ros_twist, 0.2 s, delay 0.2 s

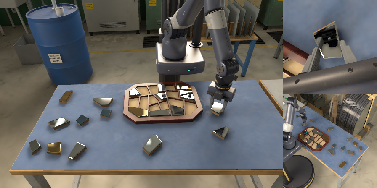R 455 176 37, -1 0 -100, 55 84 -1, 47. Base. Camera 1195 -135 722, -78 -5 -63, -3 100 -5

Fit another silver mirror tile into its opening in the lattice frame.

twist: {linear: {x: -0.029, y: -0.194, z: 0.082}, angular: {x: 0.01, y: -0.01, z: 0.28}}
gripper: {position: 0.038}
cmd_vel: {linear: {x: 0.000, y: 0.000}, angular: {z: 0.00}}
